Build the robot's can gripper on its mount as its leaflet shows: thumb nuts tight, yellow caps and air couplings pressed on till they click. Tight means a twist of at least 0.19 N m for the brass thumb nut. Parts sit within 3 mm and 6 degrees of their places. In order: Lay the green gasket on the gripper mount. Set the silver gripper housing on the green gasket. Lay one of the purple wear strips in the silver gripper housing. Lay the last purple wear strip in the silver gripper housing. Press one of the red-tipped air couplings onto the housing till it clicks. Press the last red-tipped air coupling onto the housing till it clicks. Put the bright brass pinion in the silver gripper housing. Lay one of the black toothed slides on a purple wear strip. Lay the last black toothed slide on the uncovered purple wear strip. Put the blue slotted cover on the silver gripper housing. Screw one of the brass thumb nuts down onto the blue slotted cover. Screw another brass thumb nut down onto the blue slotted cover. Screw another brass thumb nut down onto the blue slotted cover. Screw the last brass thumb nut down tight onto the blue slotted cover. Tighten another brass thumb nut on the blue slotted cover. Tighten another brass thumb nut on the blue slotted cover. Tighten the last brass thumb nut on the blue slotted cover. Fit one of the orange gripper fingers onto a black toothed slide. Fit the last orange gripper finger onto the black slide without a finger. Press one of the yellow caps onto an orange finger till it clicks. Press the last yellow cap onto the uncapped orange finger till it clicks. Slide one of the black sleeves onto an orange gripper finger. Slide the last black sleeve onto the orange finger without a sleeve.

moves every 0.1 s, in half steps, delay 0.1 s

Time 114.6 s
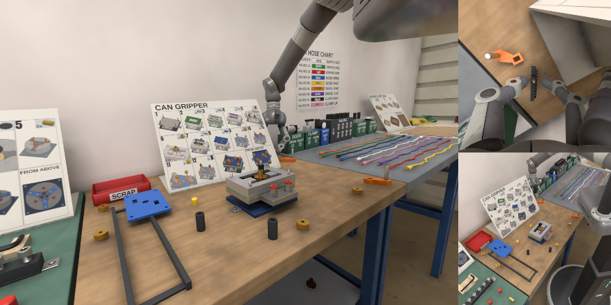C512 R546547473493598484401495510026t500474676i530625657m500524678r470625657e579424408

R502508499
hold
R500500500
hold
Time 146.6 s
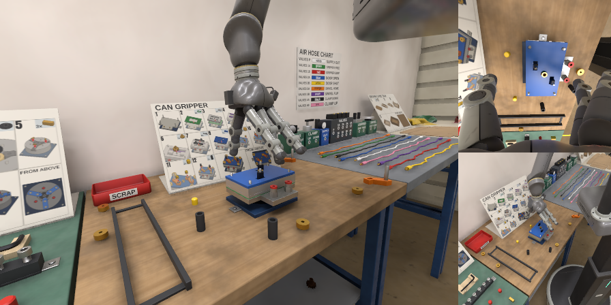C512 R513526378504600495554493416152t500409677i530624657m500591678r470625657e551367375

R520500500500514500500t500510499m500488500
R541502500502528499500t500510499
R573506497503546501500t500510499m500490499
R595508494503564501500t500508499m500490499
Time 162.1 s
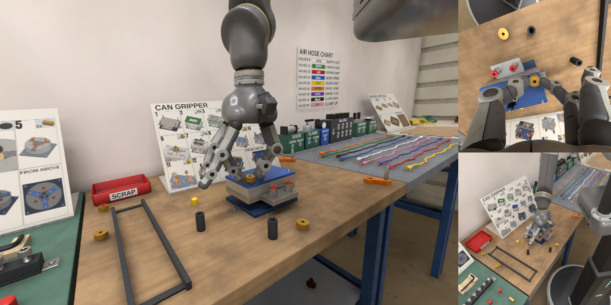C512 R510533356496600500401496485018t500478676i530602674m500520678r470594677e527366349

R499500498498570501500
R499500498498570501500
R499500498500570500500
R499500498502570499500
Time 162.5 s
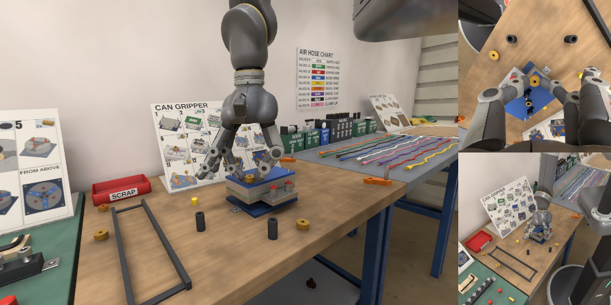C512 R510533356497600501407496538018t500478676i530602674m500520678r470594677e526366348

R499500498500564500500
R500500500500540500500
hold
hold
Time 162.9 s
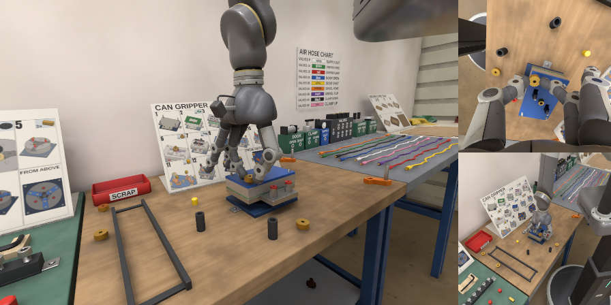C512 R510533356498600503428497570018t500478676i530602674m500520678r470594677e524366344

R499500503500500500500t500506498i500504497m500492497
R500500511t500502499i500502499m500497499
R503502533t500499500i500501500m500501500
R504502550t500499500m500503500e505506522
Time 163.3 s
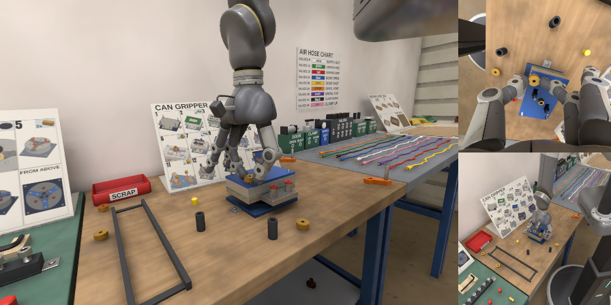C512 R510533357498600502429497570019t500476676i530602674m500519678r470594677e524366344

R491502524t500499499m500505500
R474502481t500499499i500499500m500505500
R458500457i500504498m500504500r500506497
R451498456i500503499
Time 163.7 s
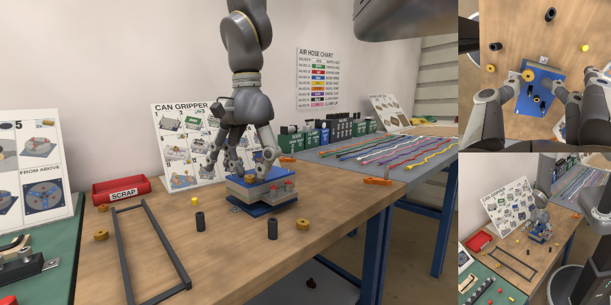C512 R509533359498600502428497570033t500468677i530602674m500524678r470594677e523367345

R486500458500500500500t500507498i500501499
R532502458i500503498r500503498
R547500488t500502499i500508495r500513492
R540498522t500500501i500517488r500516490
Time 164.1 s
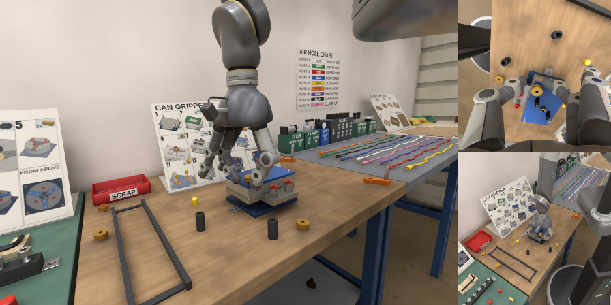C512 R508533350498600502428497570029t500473675i530603674m500525678r470601673e521367338

R537500536t500499500i500512491r500515490
R540502537i500508493m500495499r500510493
R508500540i500507495m500493499r500506495
R468498542i500506495r500504497
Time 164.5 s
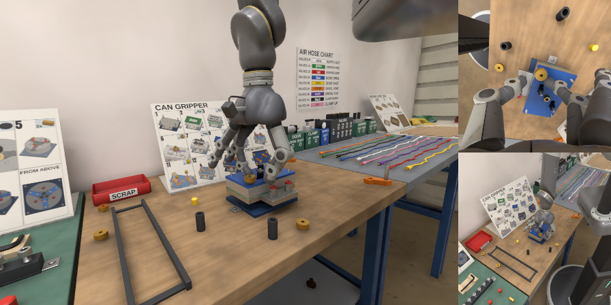C512 R515533358498600502428497570032t500472676i530617663m500527678r470618662e526366348

R454500509i500505496m500499500r500504497
R462502473i500504497m500501500r500504497
R459498461t500502500
R454498465t500505500
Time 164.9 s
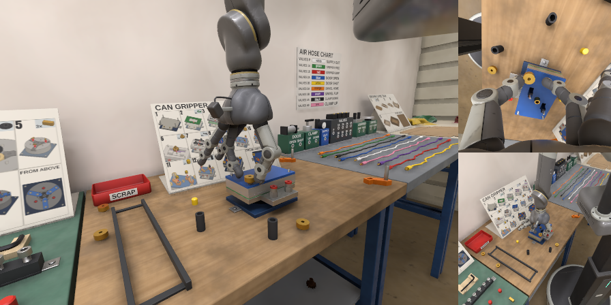C512 R508533358499600502428498570034t500467676i530624658m500525678r470623658e523367344

R489502459t500507499
R533502455
R549498488t500501500r500501499
R540498526
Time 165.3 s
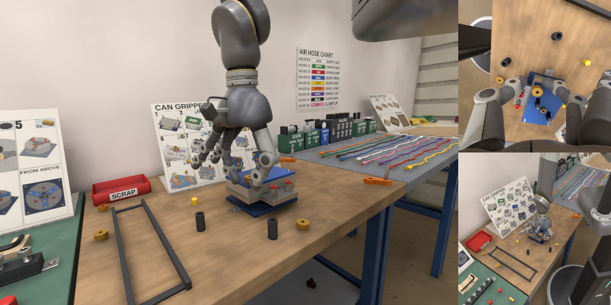C512 R508533349498600502428497570029t500473676i530624657m500526678r470623658e521367338

R537500541
R543502538m500496499
R508500540m500494499
R466498543
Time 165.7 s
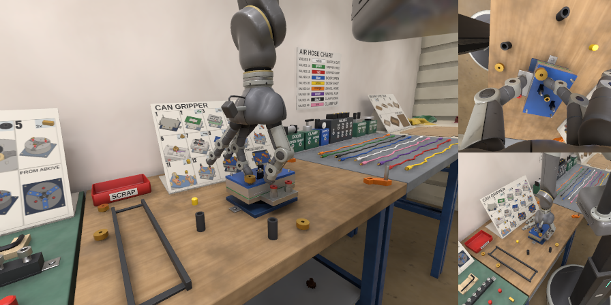C512 R515533357498600502428497570031t500473676i530624657m500527678r470624657e526366348

R454500514m500499500
R464502476
R459502461
R453502462t500505499
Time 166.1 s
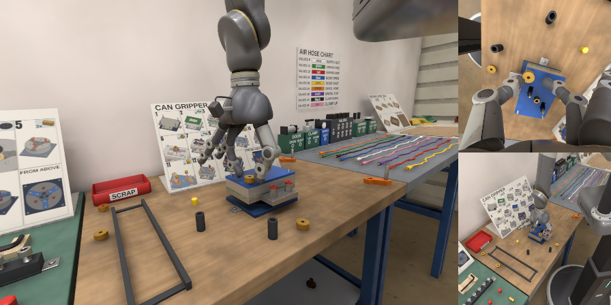C512 R508533358499600502428498570035t500467677i530624657m500525678r470624657e523367344

R485502461t500507498
R532502458
R549500488t500501499
R539500525
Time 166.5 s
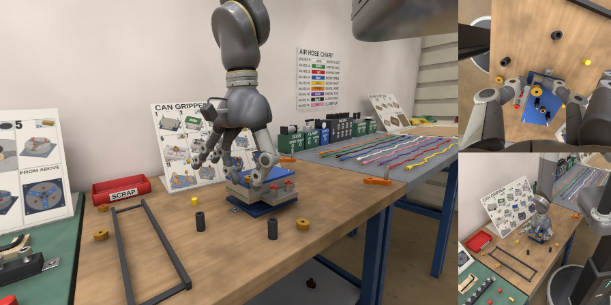C512 R508533350498600502428497570029t500473675i530624657m500525678r470624657e521367339

R536502539t500499501
R543502538
R511500541m500495499
R467500545
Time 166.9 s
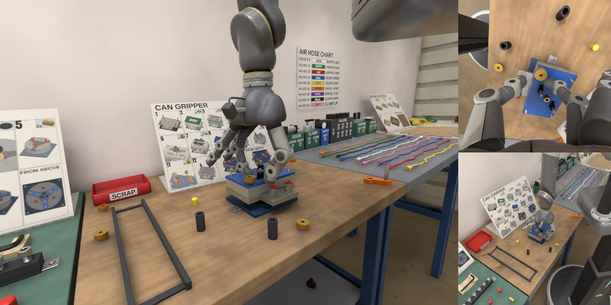C512 R515533359498600502428497570031t500472676i530624657m500526678r470624657e526367350

R453500512m500499500
R462500473
R459498457t500502499
R457500460
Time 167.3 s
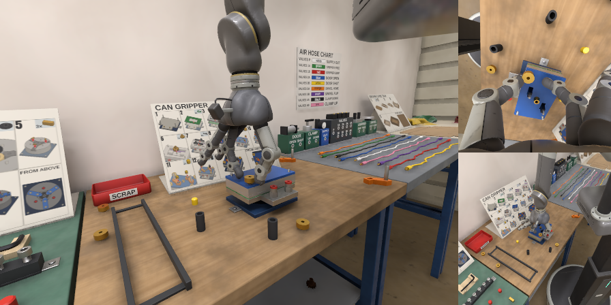C512 R508533358499600502428498570035t500467677i530624657m500525678r470624657e523367345

R491500458t500507498
R536500458t500505499
R550496489t500502500
R537496525t500500501
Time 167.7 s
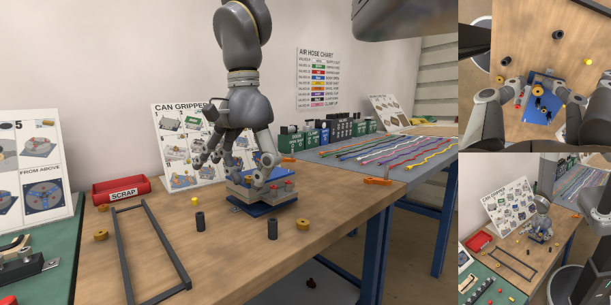C512 R509533350498600502428497570029t500473676i530624657m500525678r470624657e521367340

R519500529t500499500m500499499
Rm500495498
Rm500494499
Rm500493498
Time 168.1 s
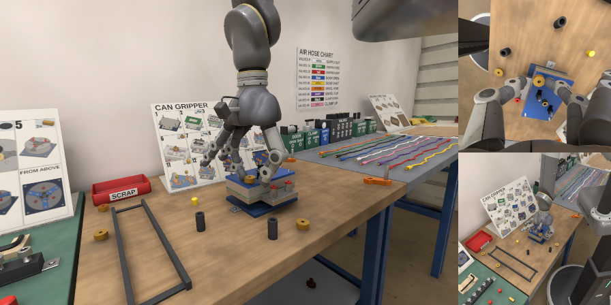C512 R511533354498600502428497570035t500472676i530624657m500530679r470624657e524366345

R507500501
R524500511m500491497
R536498524m500490498
R507498541m500490498
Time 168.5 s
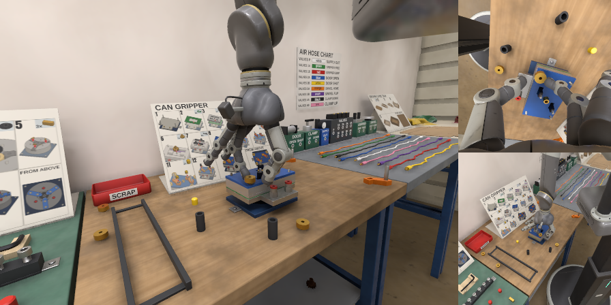C512 R514533356498600502428497570033t500472676i530624657m500529678r470624657e525366347

R465498546m500494499
R451500512i500500499m500502500
R459502472m500504501
R462500458i500501499m500504501
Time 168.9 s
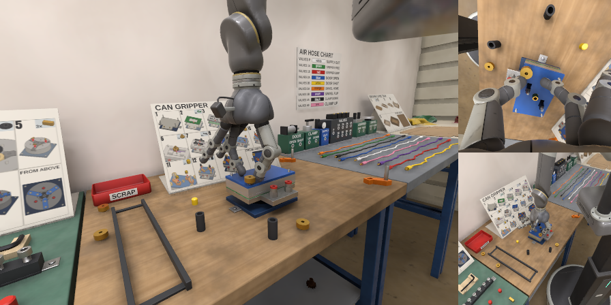C512 R509533361499600502428498570029t500470676i530623659m500522677r470624657e525367347

R453502457t500505500i500503497
R485502454t500507499i500503497
R531500456i500505496m500501500
R547498488t500501499
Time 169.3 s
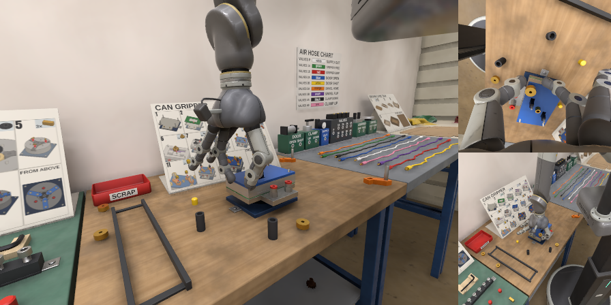C512 R505533351499600502428498570029t500472676i530620661m500525678r470624657e520367338

R540500526
R534502540t500499500i500503497
R541504539
R509500542m500494499
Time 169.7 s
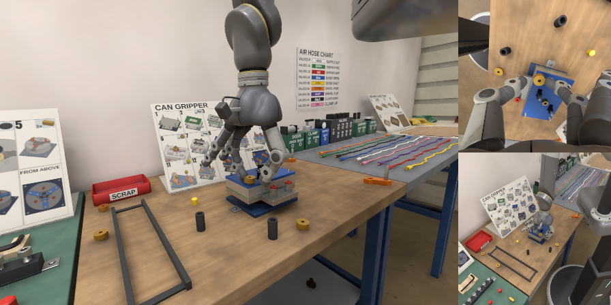C512 R513533356498600502428497569034t500473676i530623659m500530679r470624657e525366346

R468498542i500503497
R455500511m500499500
R463502475
R458500459m500501500
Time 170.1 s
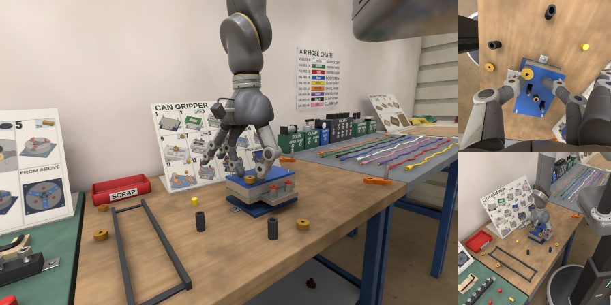C512 R509534361499600502428498570033t500469676i530622659m500525678r470624657e524367347

R455498461t500506499e474504446
R488498457t500507498
R531500456t500505499
R548498490t500501500
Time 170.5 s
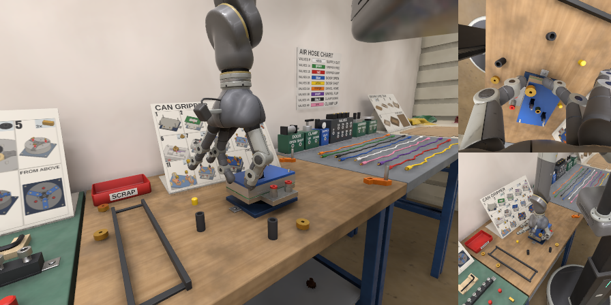C512 R505534351499600502428498570030t500472676i530622659m500526678r470624657e520367338

R541500528
R537502541
R543502538m500496499
R511500541m500494499
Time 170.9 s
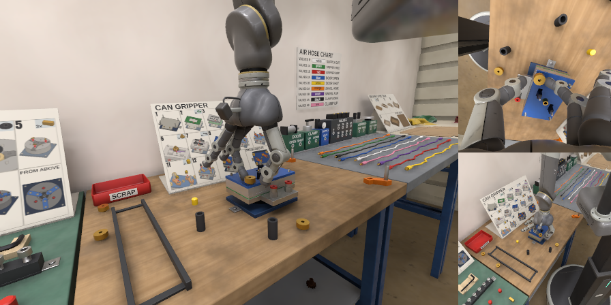C512 R513534356498600502428497569034t500472676i530622659m500530679r470624657e525366346

R469500544
R454502514m500499500
R461502475m500501500
R458498459
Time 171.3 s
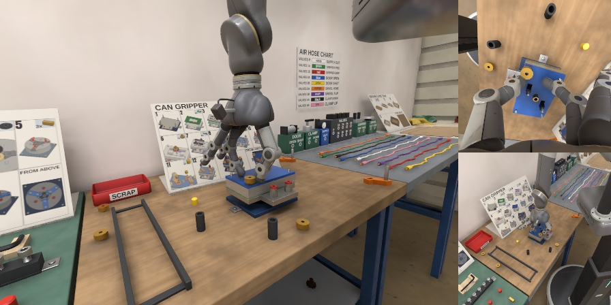C512 R509534361499600502428498570032t500470676i530622659m500525678r470624657e524368347

R454498459
R486500458t500507498
R534500457
R552498489t500502499
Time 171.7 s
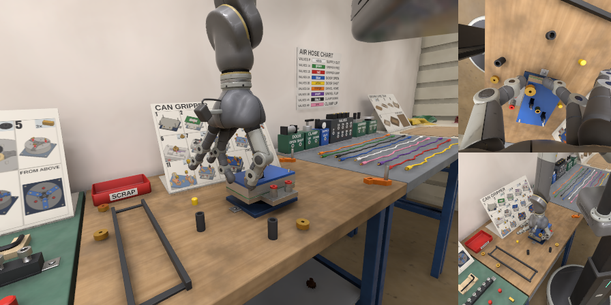C512 R505534351499600502428498570031t500472676i530622659m500526678r470624657e520368339

R543498525
R539502540t500499501
R543504538m500494499
R509502542m500492499
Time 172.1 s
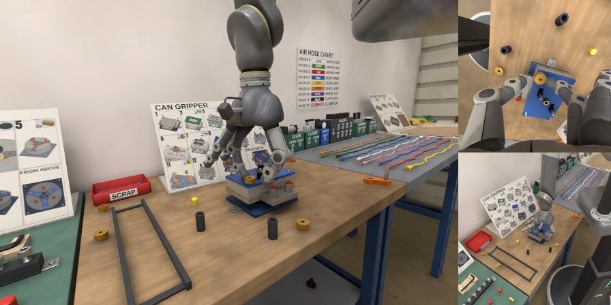C512 R515534357498600502428497569033t500472676i530622659m500528678r470624657e526366349

R469498544m500496499
R453500512m500499500
R460502474m500501500
R461500460
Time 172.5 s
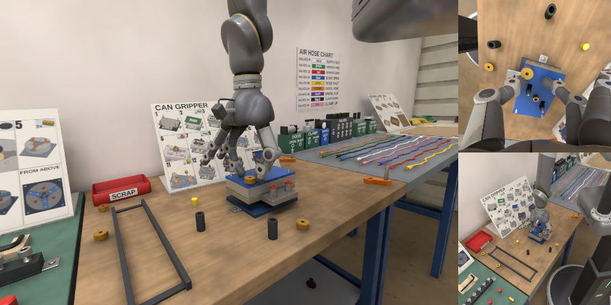C512 R510534361499600502428498570031t500470677i530622659m500525678r470624657e524367348

R453498462t500504499
R486500458t500506498
R531500456t500506498
R548498486t500502499
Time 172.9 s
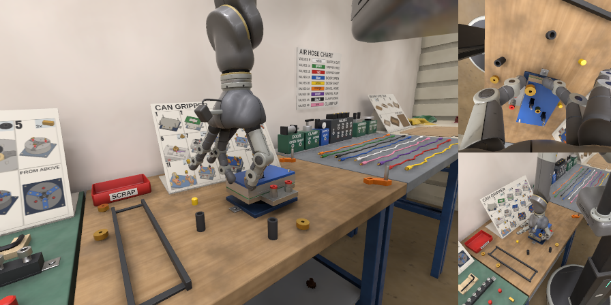C512 R505534351499600502428498570031t500472676i530622659m500525678r470624657e520368339

R536498524
R516500528t500499500
Rm500496499
Rm500495499
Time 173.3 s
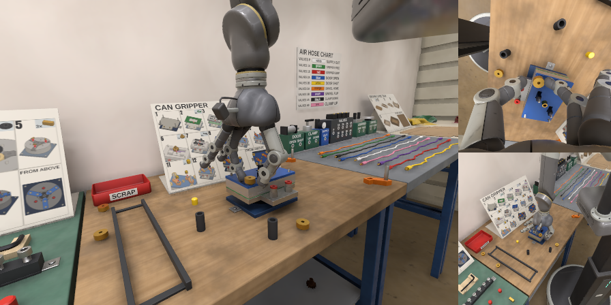C512 R511534354498600502428497569034t500473675i530622659m500529679r470624657e524366345

Rm500494499
R507500501
R523500514m500492498
R535500526m500491498
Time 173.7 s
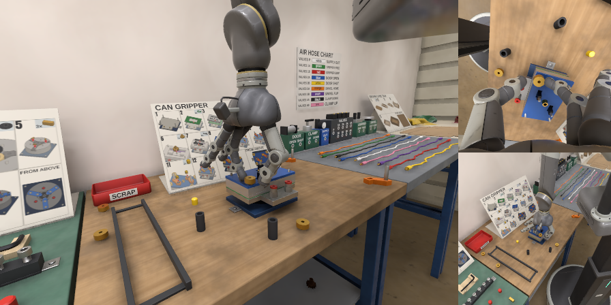C512 R512533354498600502428497569034t500472675i530622659m500530679r470624657e524366345

R507498541
R467498545
R453500512m500502500
R462502473m500504501
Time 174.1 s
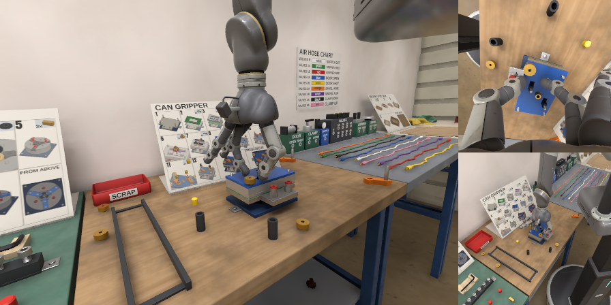C512 R510533362498600502428497570026t500472675i530622659m500521677r470624657e526367349

R463502459t500501500
R455502461t500505500
R489502459t500507499
R532502458
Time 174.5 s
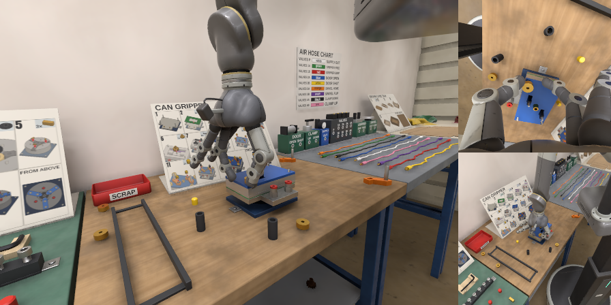C512 R503534354498600502428497569032t500470676i530622659m500525678r470624657e521368340

R548500486t500502500
R539498525t500499500
R537500541t500499500
R542502541m500495499
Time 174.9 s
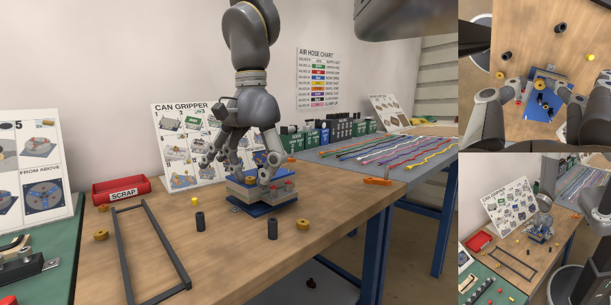C512 R511534353498600503428496569035t500473676i530622659m500531679r470624657e523367344

R508500544m500493498
R465500546m500497499
R453502512
R462500473m500501500
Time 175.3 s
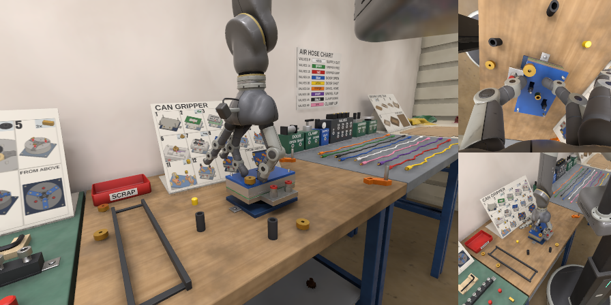C512 R510534362498600502428497570030t500471676i530622659m500525678r470624657e526367350

R462498458
R455498456t500505499
R485500454t500508498
R531502456t500506499
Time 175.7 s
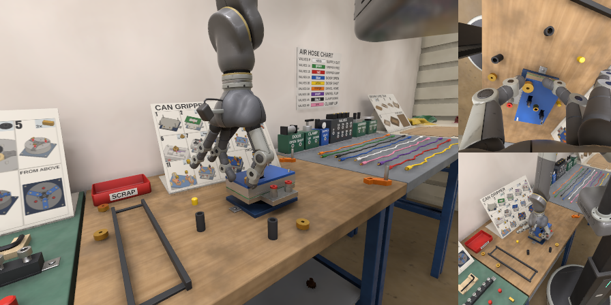C512 R504534352499600502428498570031t500471676i530622659m500526678r470624657e520368339

R547500488t500502500
R537500525t500500501
R534500540t500499500
R546500546t500499500m500498500
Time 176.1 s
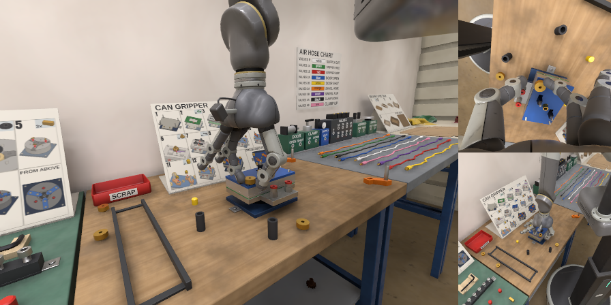C512 R511534354498600503428497569033t500473676i530622659m500529679r470624657e524367346

R515498546
R469498544
R452500510
R460502474
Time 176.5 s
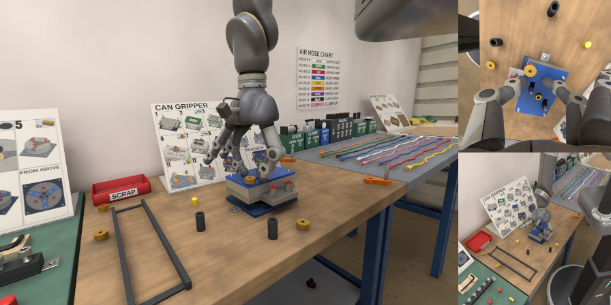C512 R510534362498600502428497570030t500472676i530622659m500526678r470624657e526367350

R459498457e469504444
R453498457
R485500456t500507499
R533502460
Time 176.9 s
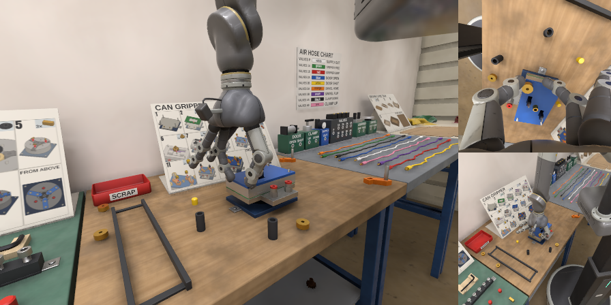C512 R503534354498600502428497569032t500470676i530622659m500526678r470624657e520368340

R549498492t500502500
R542498526
R538502538t500499500
R549502538
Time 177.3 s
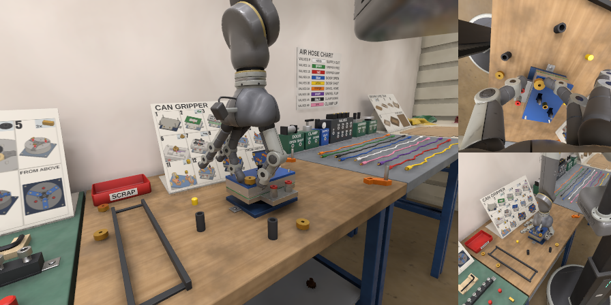C512 R512534355498600503428497569034t500473676i530622659m500530679r470624657e525367347

R537492519m500494499
R513486505m500498500
R499490498m500499500
hold
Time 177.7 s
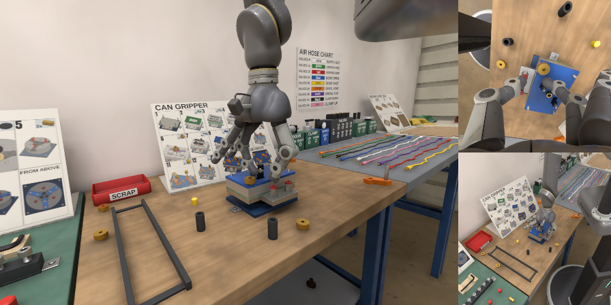C512 R517532357498600502428497570030t500472676i530622659m500525678r470624657e528365350

hold
hold
R497486499500498500500t500497500m500503500
R490474498500490500500
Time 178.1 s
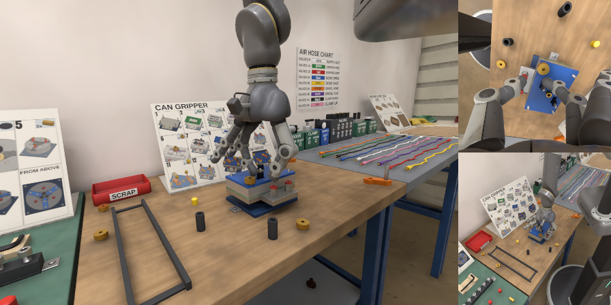C512 R517532357498600502428497570030t500472676i530622659m500525678r470624657e528365349

R463476494499466498500
R432484490499438498500
R410496484499422498500
R403504481499416498500
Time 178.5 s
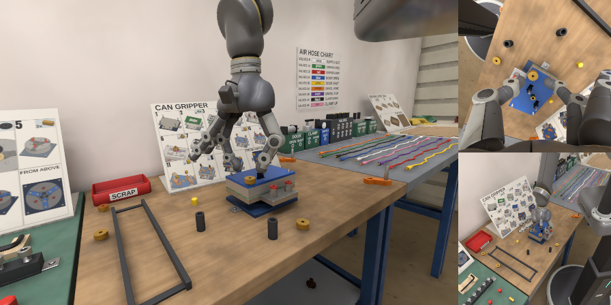C512 R506527356498600501409498542036t500469676i530622659m500528678r470624657e527362341

R404508480500412500500
R406508479500412500500
R406510479500414500500
R405512478498414501500e472534501
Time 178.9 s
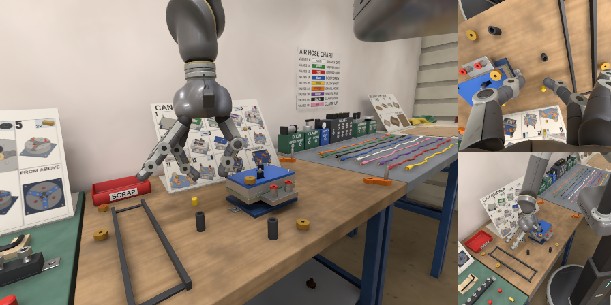C512 R485529352499600500403499476036t500469676i530622659m500528678r470624657e520367336

R405512478499414503500
R406512479497414503500
R405512482496414502500
R406512484499414503500
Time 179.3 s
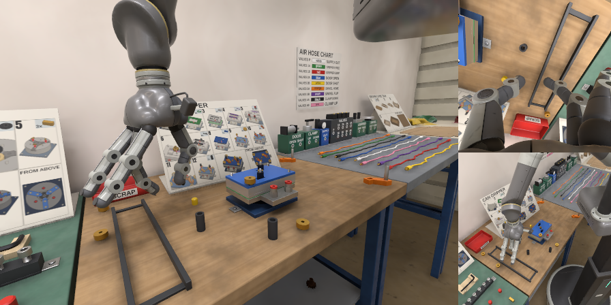C512 R461532347500600497446498416036t500469676i530622659m500528678r470624657e512379340

R405520482497414503500
R405530478497414503500e467574514
R414538478497424503500
R425540478499436503500
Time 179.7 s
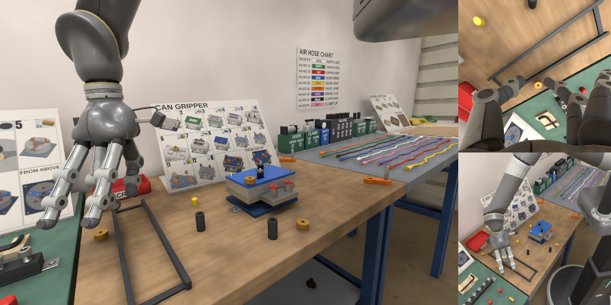C512 R443537343501600496500496400036t500469676i530622659m500528678r470624657e507390343

R450532485500456504500
R472520490500474504500
R488510497501488502500
hold
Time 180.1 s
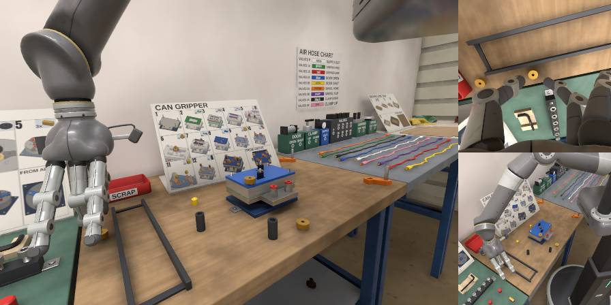C512 R433543340502600495530495405036t500469676i530622659m500528678r470624657e502404343

hold
R502498499
hold
hold
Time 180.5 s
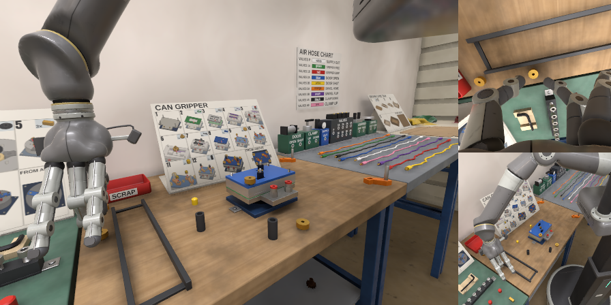C512 R433543340501600496530496405036t500469676i530622659m500528678r470624657e502404342

R500512500
R501522502
R503530501
R501530502
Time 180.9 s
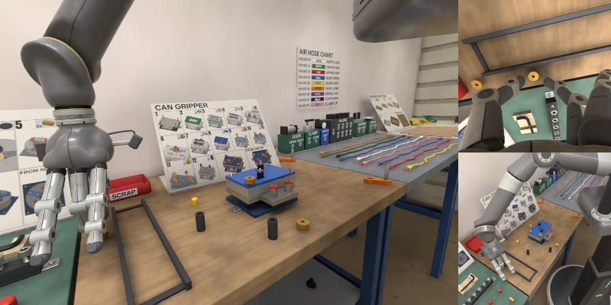C512 R433547340502600496530496405036t500469676i530622659m500528678r470624657e501406342

R503526501
R501516502
R500510500
R500506500
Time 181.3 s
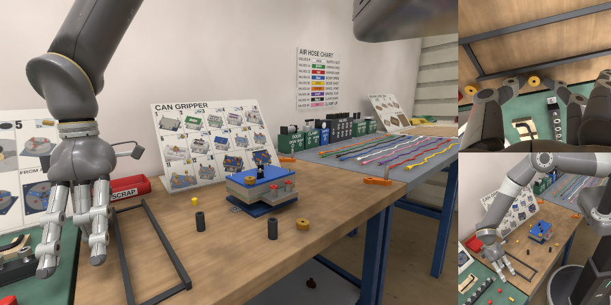C512 R433552340502600496530496405036t500469676i530622659m500528678r470624657e500411343

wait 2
Rt500505500i500502498m500494500
hold
R502502499498500501500t500505500m500494500
Rt500505500i500503497m500494500
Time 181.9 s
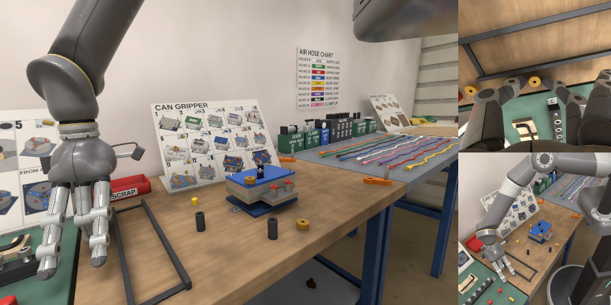C512 R433552341501600496530496405029t500472676i530622660m500524679r470624657e500411343

Rt500505500m500494500
R501502497t500505500m500494500
Rt500501500m500497499
Rt500504499i500502498m500493497r500498502
